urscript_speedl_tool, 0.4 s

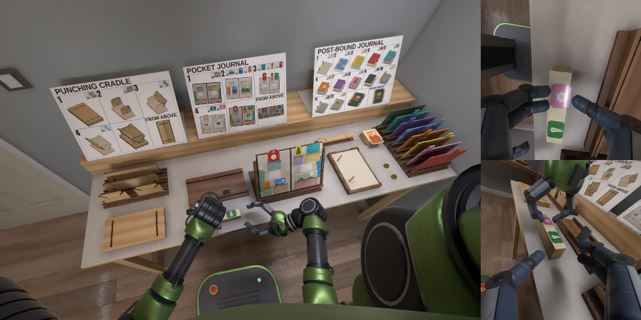R 37 819 259, -89 29 35, 18 -48 86, 50, tips 0 -34 145, 12 33 147, -12 33 146. L -103 844 260, 1 100 -6, -24 6 97, 28, tips 0 23 130, 12 -22 130, -12 -22 130. Base. Camera 1704, 0 85 53, 100 0 0

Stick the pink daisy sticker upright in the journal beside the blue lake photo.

speedl(in_tool([0.000, 0.000, 0.000, 0.00, 0.00, 0.00]), a=5) # right
rq_move(153) # right
set_thumb([0.000, 0.000, 0.000]) # right
set_index([0.000, 0.000, 0.000]) # right
set_middle([0.000, 0.000, 0.000]) # right
speedl(in_tool([-0.002, 0.005, 0.004, 0.00, 0.00, 0.00]), a=5) # left
rq_move(199) # left
set_thumb([0.000, 0.000, 0.000]) # left
set_index([0.000, 0.000, 0.000]) # left
set_middle([0.000, 0.000, 0.000]) # left
set_base([0.000, 0.000, 0.000])
